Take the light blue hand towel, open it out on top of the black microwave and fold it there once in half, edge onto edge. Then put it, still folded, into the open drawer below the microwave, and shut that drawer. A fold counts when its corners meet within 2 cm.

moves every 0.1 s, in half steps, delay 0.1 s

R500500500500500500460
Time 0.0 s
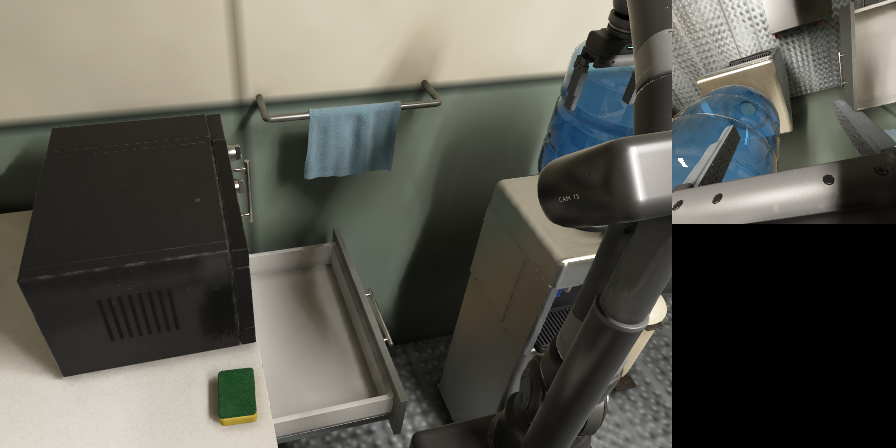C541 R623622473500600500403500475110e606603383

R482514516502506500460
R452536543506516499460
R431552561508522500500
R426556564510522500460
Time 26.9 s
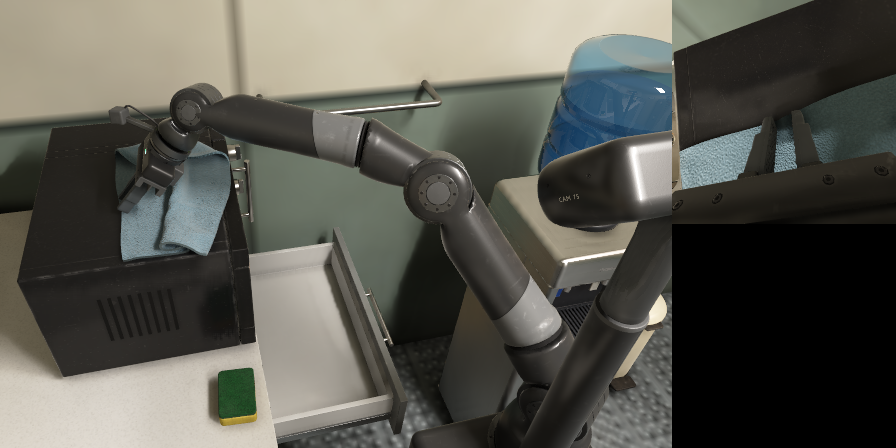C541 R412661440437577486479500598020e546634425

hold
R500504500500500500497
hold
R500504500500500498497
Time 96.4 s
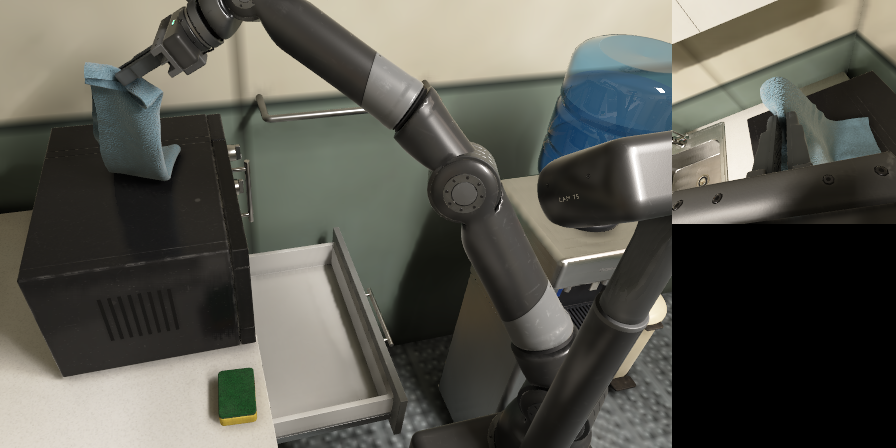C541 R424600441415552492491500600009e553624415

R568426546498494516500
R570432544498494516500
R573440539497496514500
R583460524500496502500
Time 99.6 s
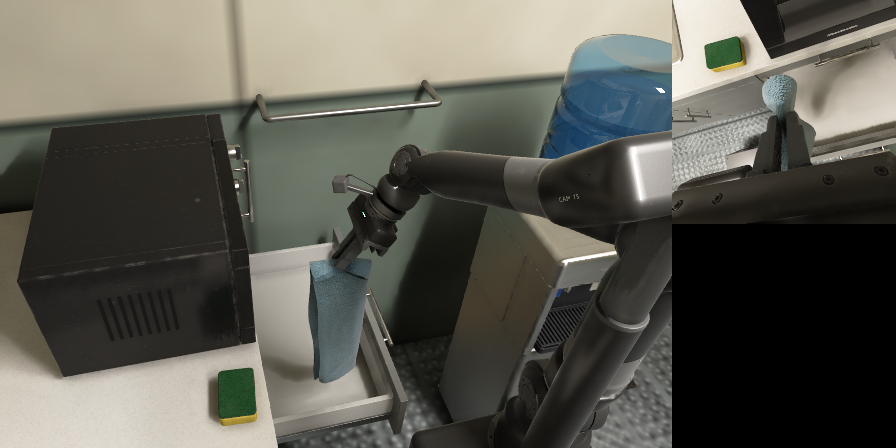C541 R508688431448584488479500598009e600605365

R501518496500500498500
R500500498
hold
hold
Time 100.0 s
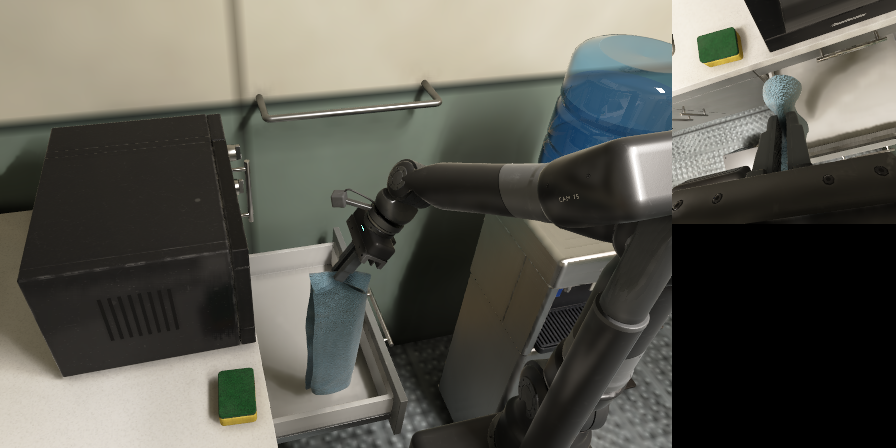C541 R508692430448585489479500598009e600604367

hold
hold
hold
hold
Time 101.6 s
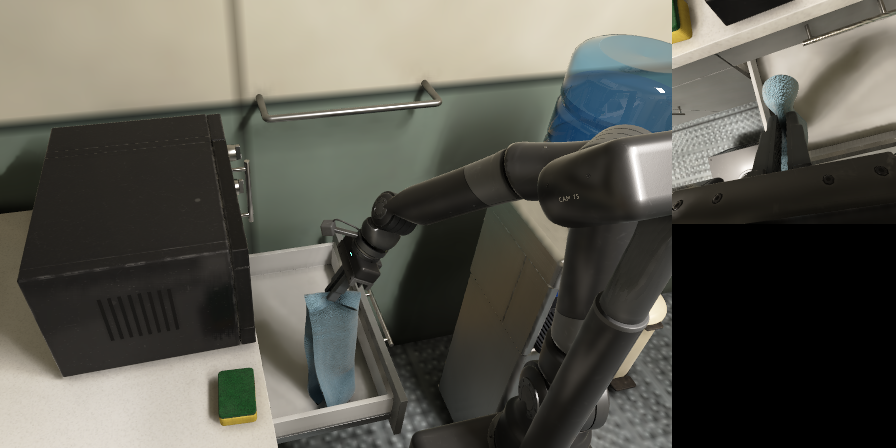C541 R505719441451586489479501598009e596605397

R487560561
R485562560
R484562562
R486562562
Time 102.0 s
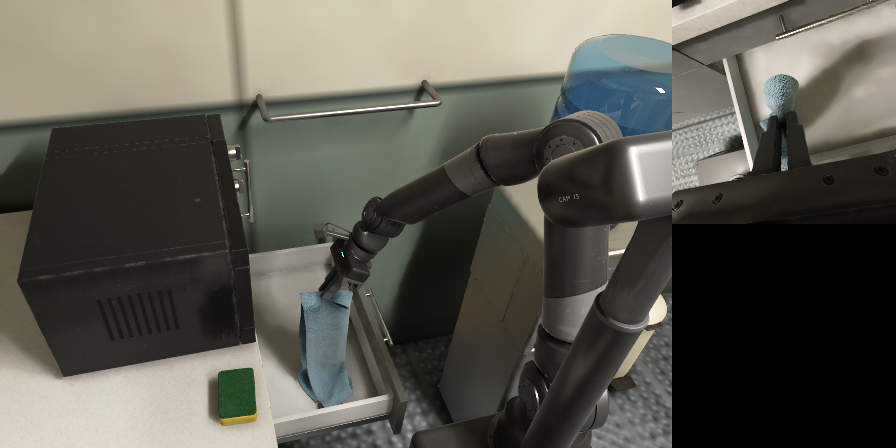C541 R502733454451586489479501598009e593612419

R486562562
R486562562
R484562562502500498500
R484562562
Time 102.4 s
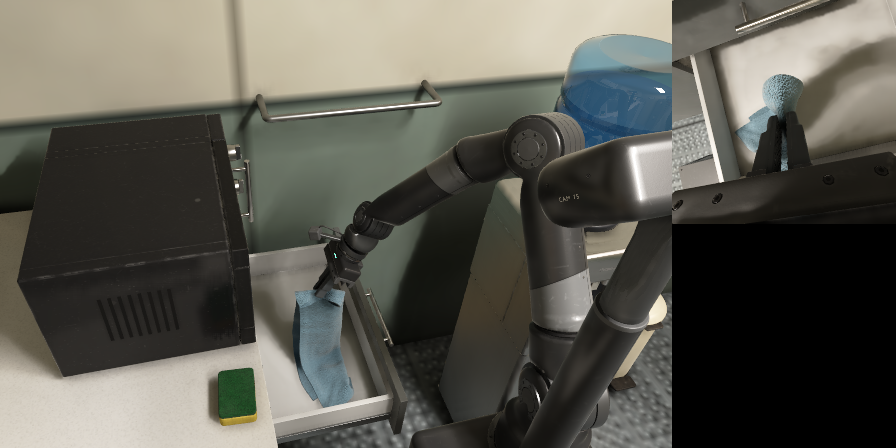C541 R499745466451586489479501598009e588622437

R485564560
R487564561
R487564561
R485564560
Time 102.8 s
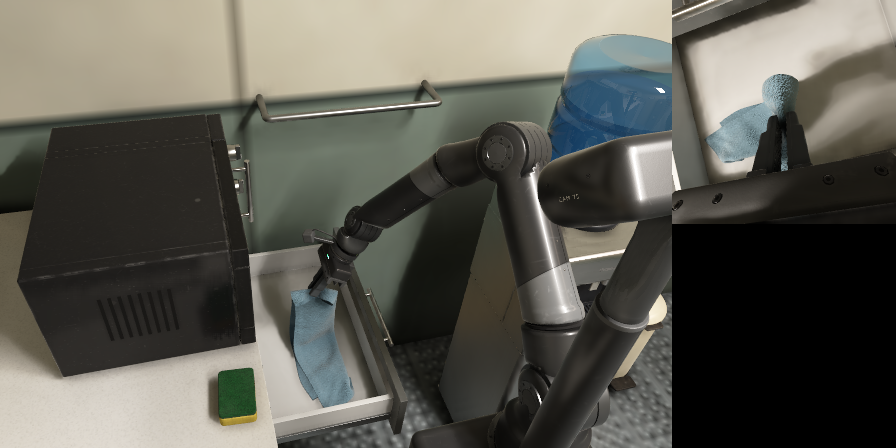C541 R495760481451587489479500598009e583633450

R485566558e486568554
R485564558e486570552
R487562559e482568543
R485560556
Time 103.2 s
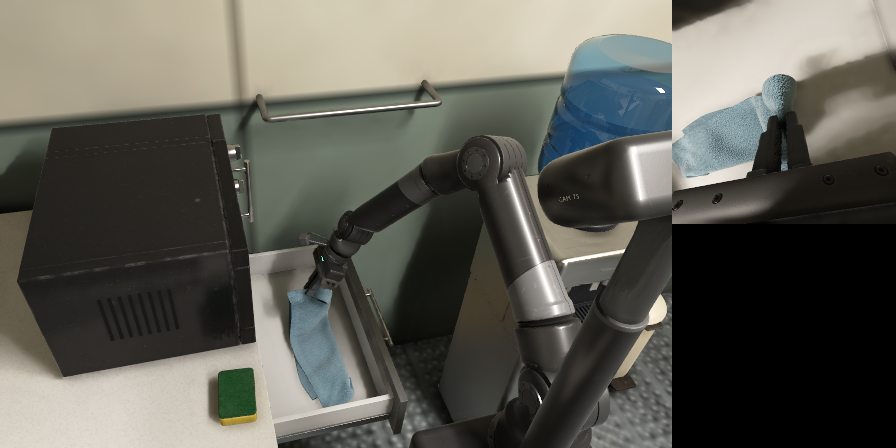C541 R492774494451587489479500598009e579648462

R488560555
R487556550
R487554548
R490552547
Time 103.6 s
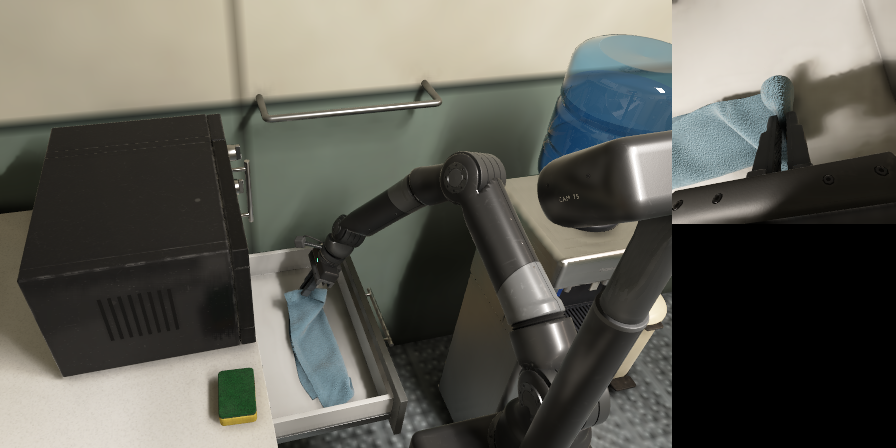C541 R489787505451587489479500598009e574662469

R491548541
R493540533500500500527
R496524520
hold
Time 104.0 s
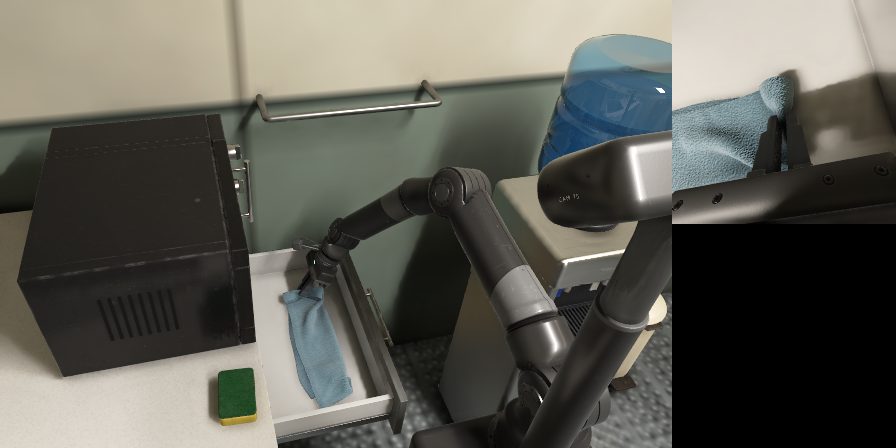C541 R487797513452587489479501598009e571674474

hold
hold
hold
hold
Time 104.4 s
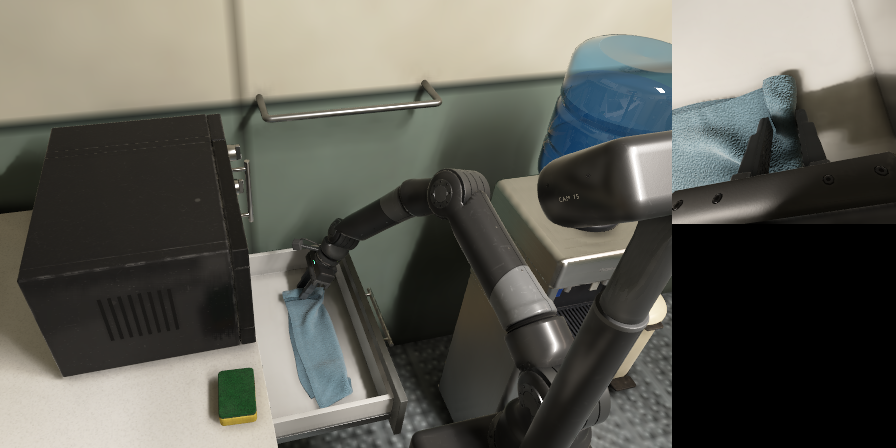C541 R487797514451587489479500598033e571675474

hold
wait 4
R500496500
R506474501
R514450501
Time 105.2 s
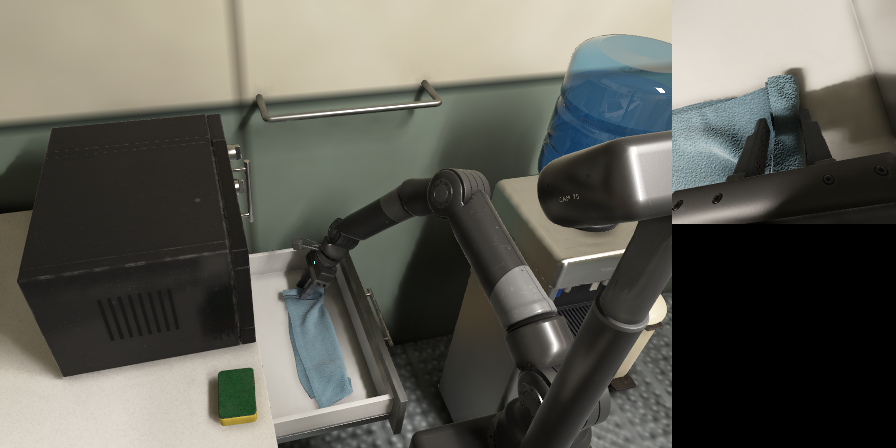C541 R487797514451587489479500598036e571675474

R521434497
R525428487500500500497
R529422472
R532418456
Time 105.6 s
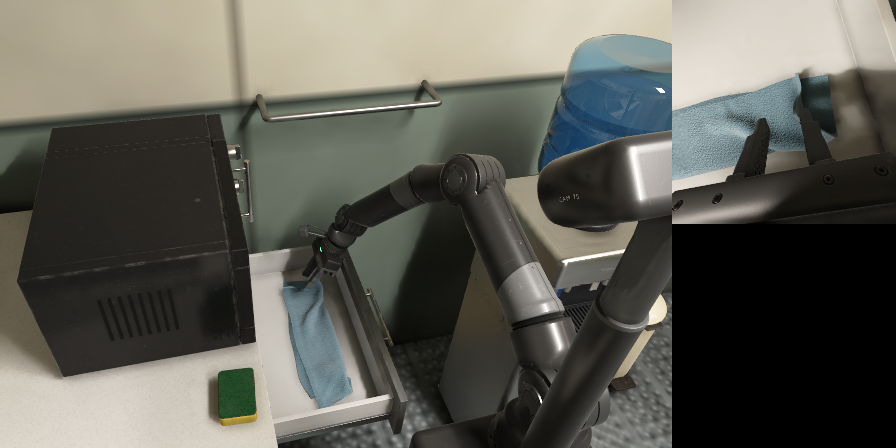C541 R492782512451587490479500598036e575664471

R532416448500502500496
R535416444500502500497e543416452
R535414442498502500500
R534420446
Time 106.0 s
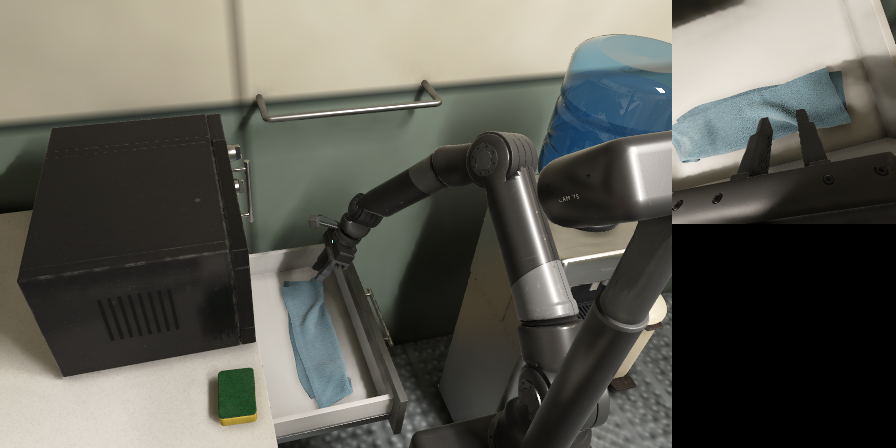C541 R498766502451587491480499598030e583645461

R520450466
hold
R500500498
hold
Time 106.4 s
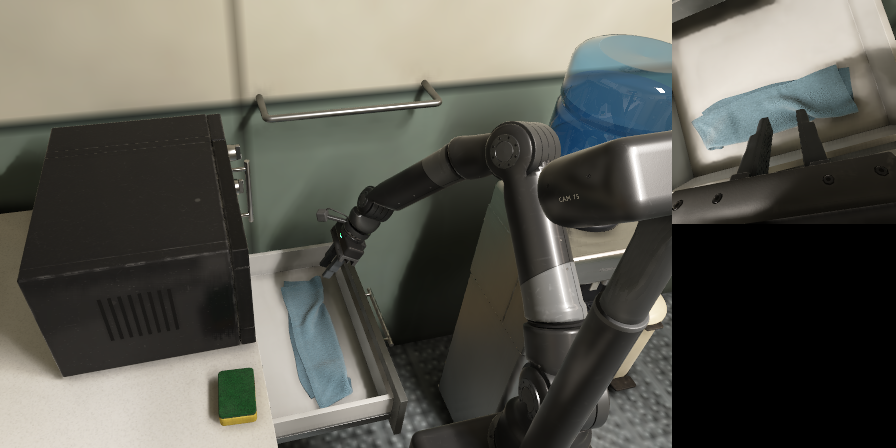C541 R503755495451587491481500598030e588635453

R503494497
R513464476
R526432455500502500496
R535414444
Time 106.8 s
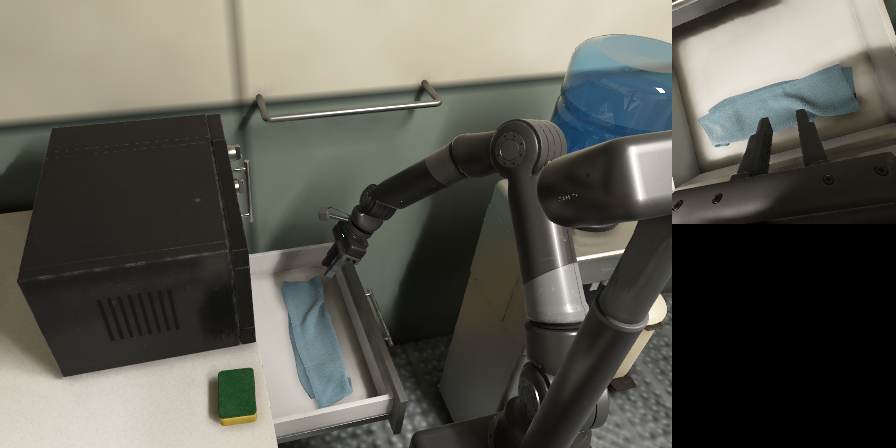C541 R504753493451587490481500598030e589633451

R533420446500502500500
R520450466
hold
R500500498
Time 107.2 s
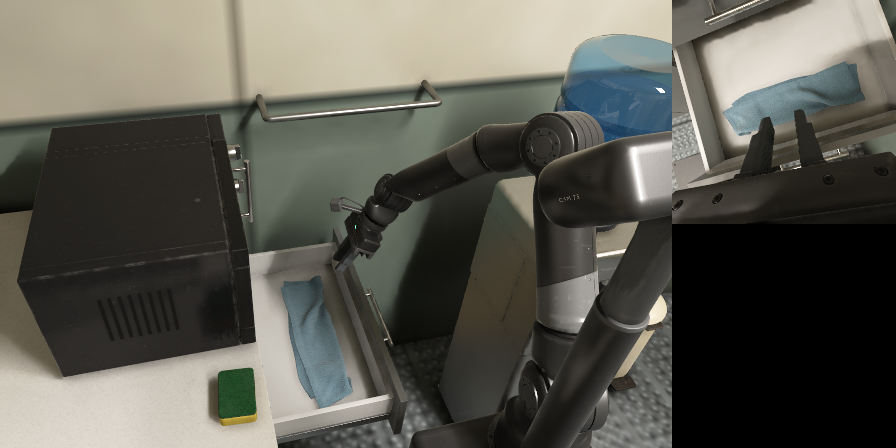C541 R510737482451587492483500598026e594620436

hold
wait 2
R499532469500496500500
R496566436500494500500
R495580421500494500500e501522533
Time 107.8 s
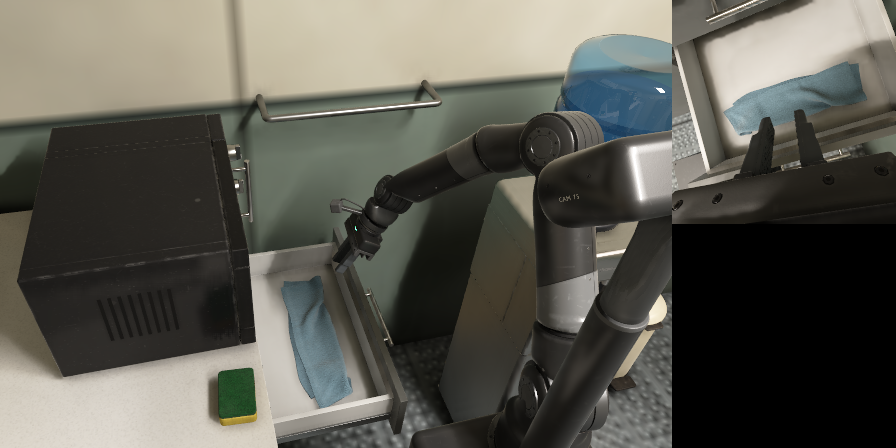C541 R510740480451587491481500598026e594620437

R497578423500494500500
R497578423500494500500
R497578423500494500500
R497578423500494500500
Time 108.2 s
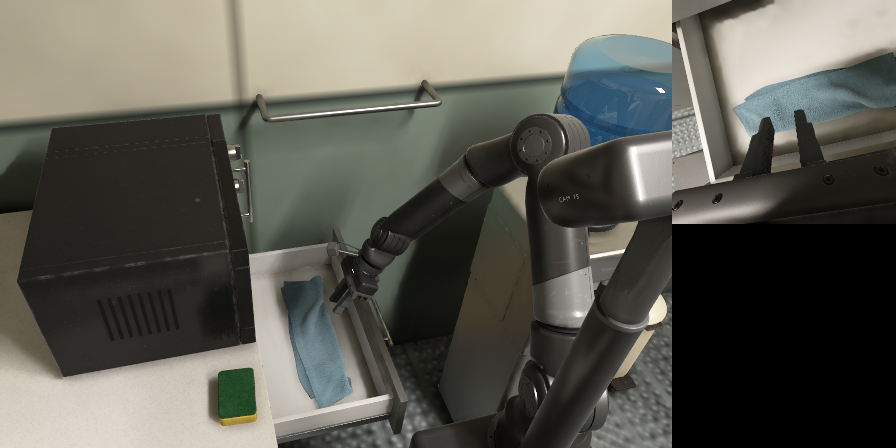C541 R509757463451587489477500597026e594626445

R497578421500494500500
R497578421500494500500
R497578423500494500500
R494580427500494500500
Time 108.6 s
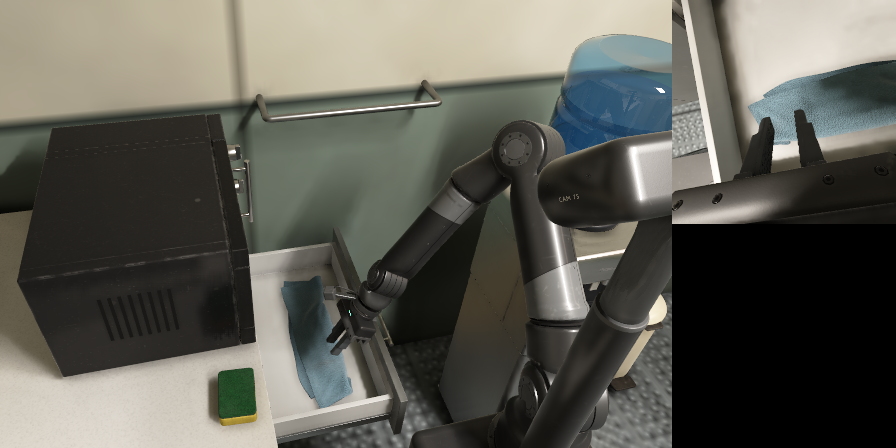C541 R508774447452587486473500596026e591638457

R492580433500494500500
R486582454
R479582475
R482562488
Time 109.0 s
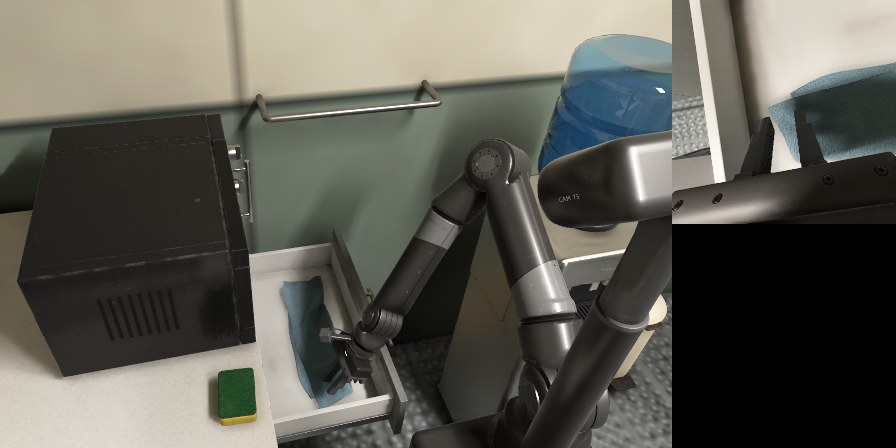C541 R506792433453587485469500595026e584657470

R489536495500500500500
R496514499
hold
R500500502
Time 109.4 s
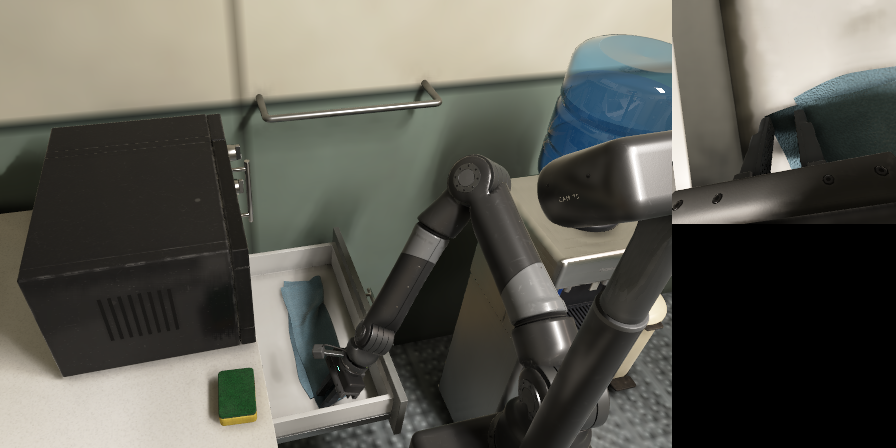C541 R503801431453587484469500595026e580668474

hold
R500500500500500500497
hold
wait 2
R500500500500500500497
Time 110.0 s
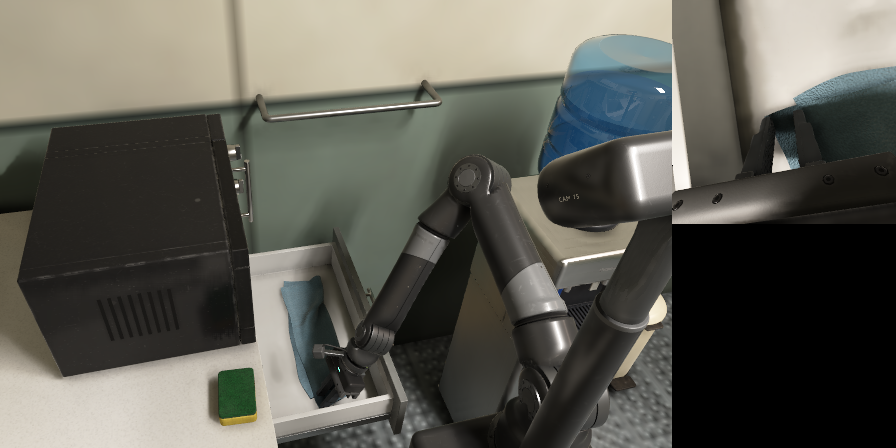C541 R503801431452587484469500595023e580668474

hold
R500500500500500500497
hold
R500500500500500500497
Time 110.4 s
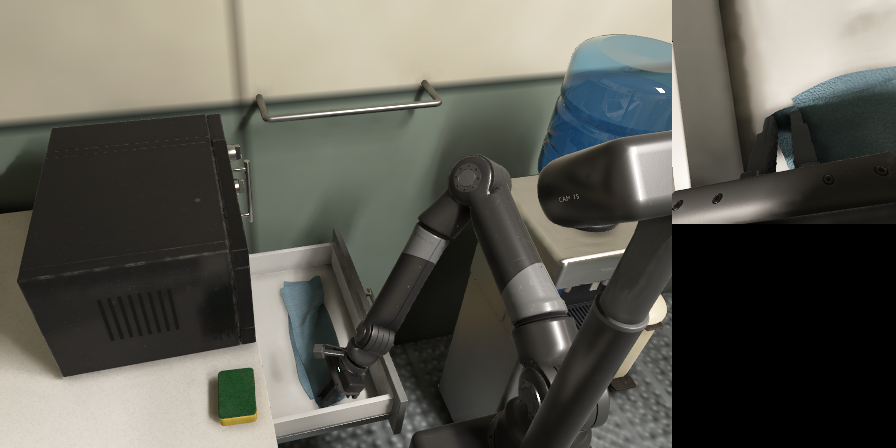C541 R503801432452587485469500595017e580668474

hold
R500500500500500500497
hold
R500502500500500500497
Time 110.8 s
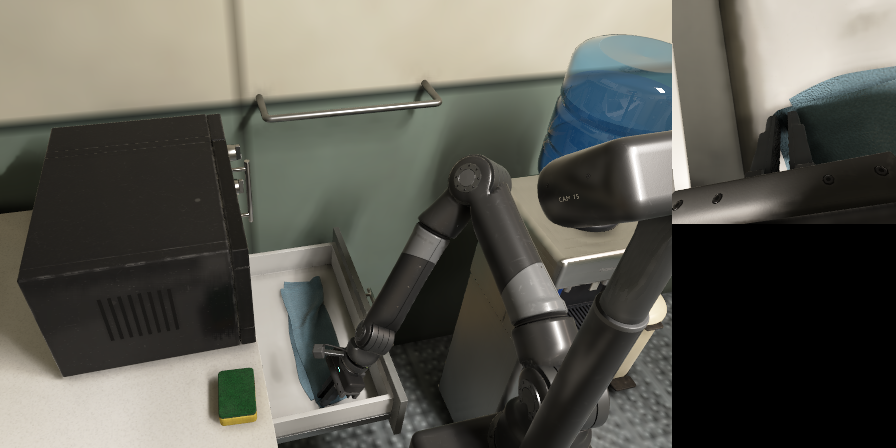C541 R503801432452587485469500595011e580668474

hold
R500500500500500500497
hold
hold
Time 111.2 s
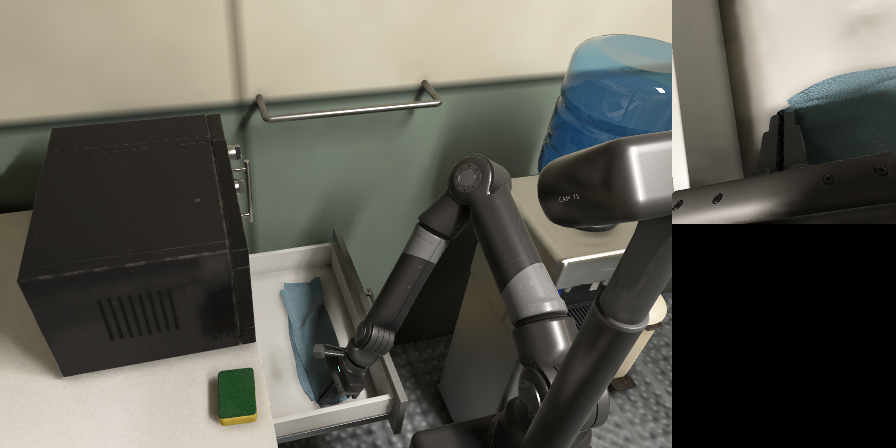C541 R503801432452587485469500595003e580668474

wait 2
R499478504498502500507
R500456508498504500500
R497446512500504500500
R495450515500504500500
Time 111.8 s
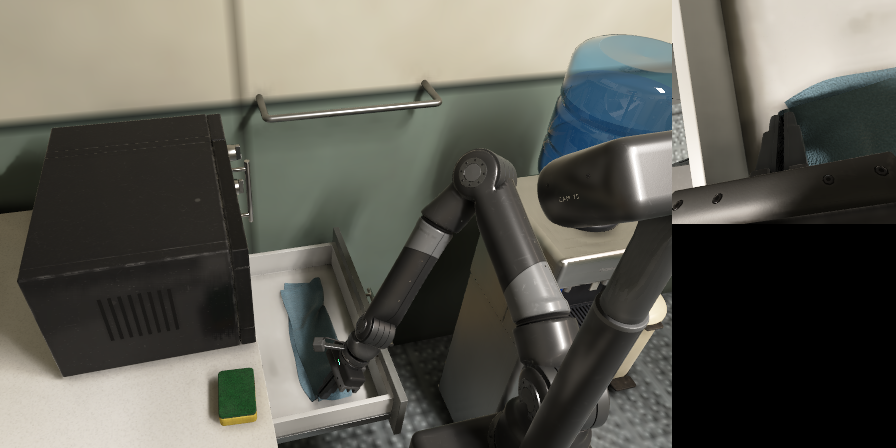C541 R503795433452586485471500596004e581663472

R487460522
R481472529
R477494530
R476516525
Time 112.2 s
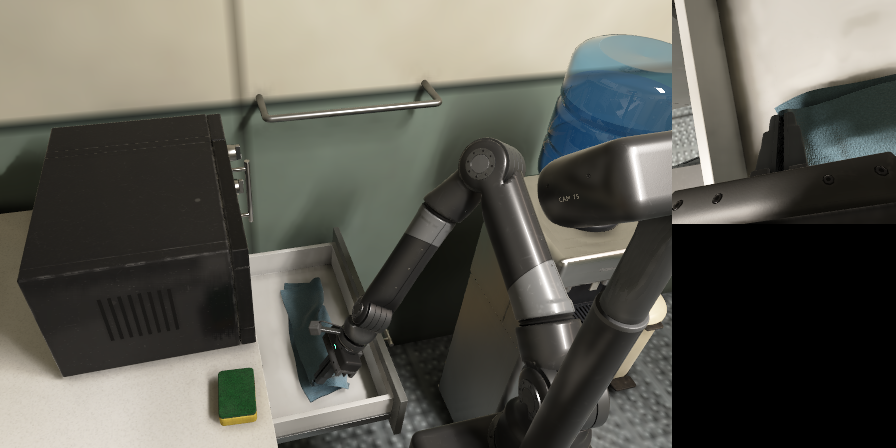C541 R500787438452586486472500596004e581653466

R479536510
R486542497
R495528495
R498510498
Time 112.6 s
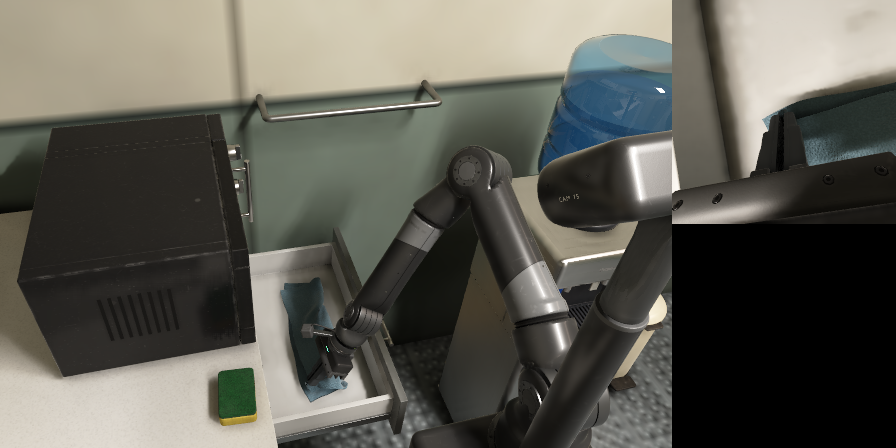C541 R497795439452587485472501596004e577659469

hold
hold
R496506499500500500522
R494512499
hold
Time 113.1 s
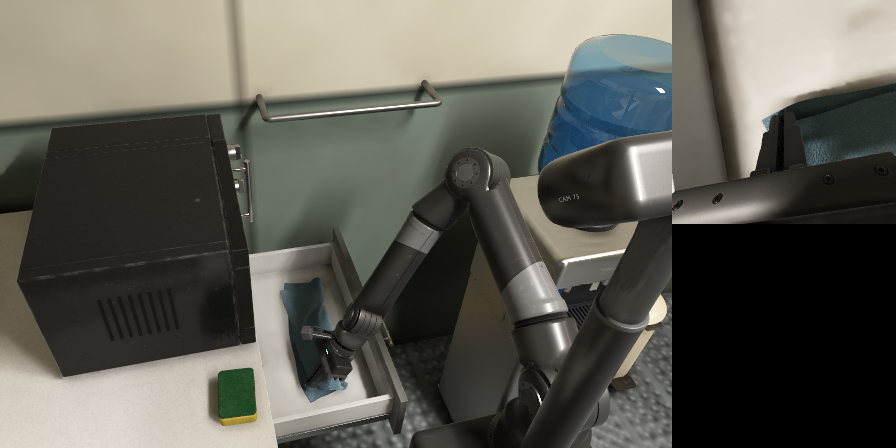C541 R496796439452586486472500596004e576661470

R498502500
hold
hold
R502492500
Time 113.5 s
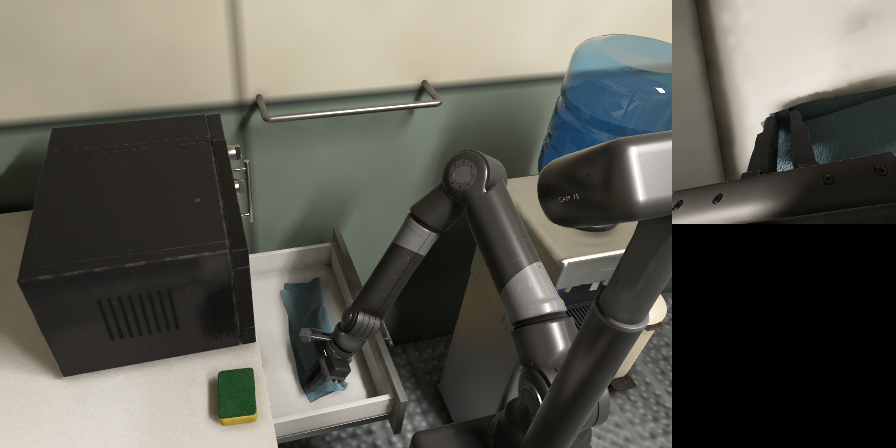C541 R495797439452586486472500596020e576663470

R504482501
R508462502
R513444505
R516432518500502500500
